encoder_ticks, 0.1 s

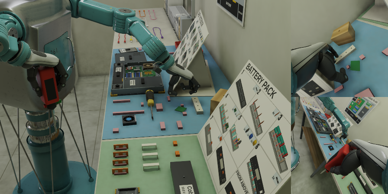R joints 3 63 48 118 111 -102 -24, 335 -395 238, -2 15 -99, 62 78 10, 35, tips 16 13 124, 21 63 125, 5 64 125. L joints 89 -6 -92 49 45 -75 83, 657 -11 47, 0 0 -100, -94 -33 0, 29, tips 16 -17 107, 16 -77 108, 6 -44 75. Torso joints 249. Base. Camera 818 -1144 624, -24 86 -45, 97 24 -5
2078,2762,2597,3389,3312,885,1779,35,16,13,124,21,63,125,5,64,125,3060,1981,997,2609,2559,1200,2998,29,16,-17,107,16,-77,108,6,-44,75,249,0,0,2048

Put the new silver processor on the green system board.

2078,2763,2598,3388,3312,885,1780,21,20,57,110,19,35,112,5,48,118,3054,2022,974,2662,2578,1300,2890,28,17,-18,106,16,-77,108,6,-44,75,249,0,0,2048
